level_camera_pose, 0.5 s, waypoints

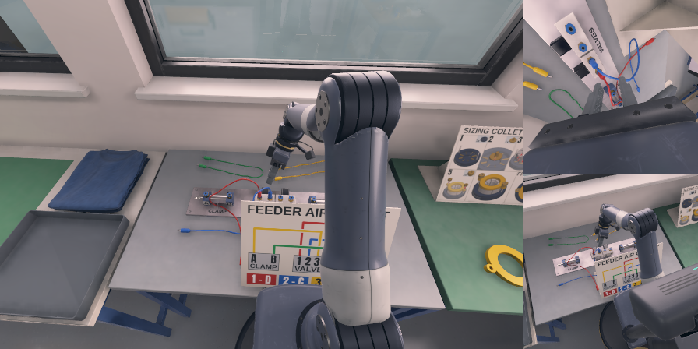R 31 604 476, -33 90 -29, -16 -36 -92, 32. Base. Camera 781, 0 78 63, 100 0 0
R508651369467590471484464408032 B500500500

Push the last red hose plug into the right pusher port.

R496643361496590456442462428040
